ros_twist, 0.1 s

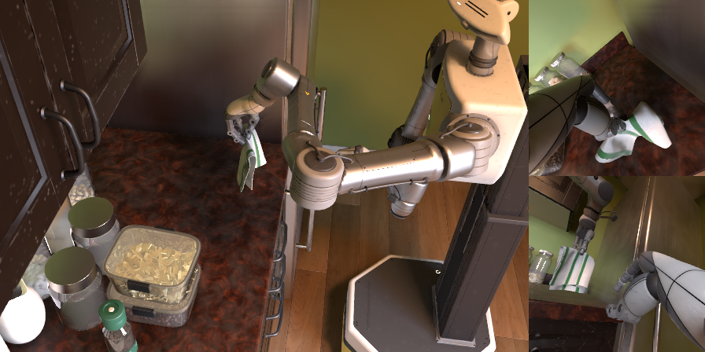R 386 33 962, 90 -4 -43, 38 -37 84, 15, tips 15 29 134, 16 73 136, 7 47 80, -11 43 71. L 638 86 1095, -7 0 -100, -100 1 7, 0, tips 17 -42 134, 26 -53 135, 7 -54 136, -11 -51 132. Camera 415 1296 2099, 10 -72 -69, -99 -14 1

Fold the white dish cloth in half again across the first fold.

right_twist: {linear: {x: 0.000, y: 0.000, z: 0.000}, angular: {x: 0.00, y: 0.00, z: 0.00}}
right_gripper: {position: 0.015}
right_thumb: {thumb_x: 0.000, thumb_y: 0.000, thumb_z: 0.000}
right_index: {index_x: 0.000, index_y: 0.000, index_z: 0.000}
right_middle: {middle_x: 0.000, middle_y: 0.000, middle_z: 0.000}
right_ring: {ring_x: 0.000, ring_y: 0.000, ring_z: 0.000}
left_twist: {linear: {x: 0.000, y: 0.000, z: 0.000}, angular: {x: 0.00, y: 0.00, z: 0.00}}
left_gripper: {position: 0.000}
left_thumb: {thumb_x: 0.000, thumb_y: 0.000, thumb_z: 0.000}
left_index: {index_x: 0.000, index_y: 0.000, index_z: 0.000}
left_middle: {middle_x: 0.000, middle_y: 0.000, middle_z: 0.000}
left_ring: {ring_x: 0.000, ring_y: 0.000, ring_z: 0.000}
